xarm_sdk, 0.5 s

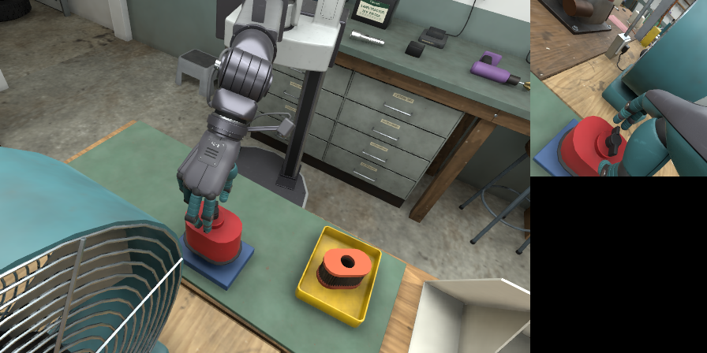R 781 112 157, 0 0 -100, 99 -15 0, 55, tips 15 13 122, 24 83 123, 6 82 122, -9 31 78, -19 32 71. Camera 1111 240 610, -70 -10 -71, -28 95 13
arm.set_servo_cartesian([780.8, 112.0, 157.5, -179.8, 0.1, 81.7])
arm.set_gripper_position(499)
arm.move_thumb(15.0, 12.7, 121.8)
arm.move_index(24.2, 82.7, 122.9)
arm.move_middle(6.3, 82.1, 122.5)
arm.move_ring(-8.7, 31.3, 78.4)
arm.move_little(-18.5, 31.8, 70.5)

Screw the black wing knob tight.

arm.set_servo_cartesian([780.0, 111.3, 157.3, -179.7, -0.1, 119.2])
arm.set_gripper_position(504)
arm.move_thumb(15.3, 12.2, 121.7)
arm.move_ring(-8.8, 31.4, 77.5)
arm.move_little(-18.3, 32.0, 71.1)
